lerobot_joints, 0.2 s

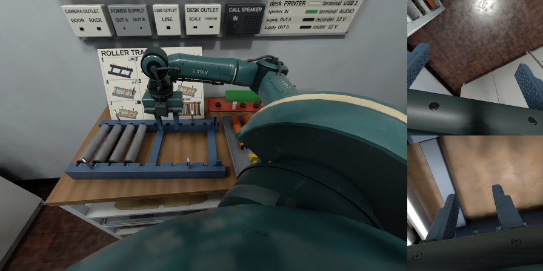R joints 76 61 -71 111 -94 99 97, 426 -281 106, 1 0 -100, -75 -66 0, 43. L joints -25 131 31 98 126 -84 26, 433 341 256, 0 0 -100, 0 100 0, 110. Torso joints 325. Base. Head -50 45. Camera 82 -62 454, 46 -53 -71, -76 -65 0
{"right_j1.pos": 76.3, "right_j2.pos": 60.8, "right_j3.pos": -70.5, "right_j4.pos": 111.0, "right_j5.pos": -94.0, "right_j6.pos": 99.2, "right_j7.pos": 97.3, "right_grip.pos": 39, "left_j1.pos": -25.5, "left_j2.pos": 130.9, "left_j3.pos": 30.7, "left_j4.pos": 97.6, "left_j5.pos": 126.0, "left_j6.pos": -84.2, "left_j7.pos": 25.6, "left_grip.pos": 100, "t1.pos": 324.6, "forward.pos": 0.0, "left.pos": 0.0, "turn_left.pos": 0.0, "pan.pos": -49.5, "tilt.pos": 45.4}

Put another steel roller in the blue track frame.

{"right_j1.pos": 73.6, "right_j2.pos": 73.7, "right_j3.pos": -68.8, "right_j4.pos": 117.9, "right_j5.pos": -91.4, "right_j6.pos": 96.8, "right_j7.pos": 91.3, "right_grip.pos": 39, "left_j1.pos": -25.4, "left_j2.pos": 130.9, "left_j3.pos": 30.7, "left_j4.pos": 97.7, "left_j5.pos": 125.9, "left_j6.pos": -84.2, "left_j7.pos": 25.7, "left_grip.pos": 100, "t1.pos": 324.7, "forward.pos": -0.1, "left.pos": 0.1, "turn_left.pos": 0.0, "pan.pos": -49.4, "tilt.pos": 45.3}
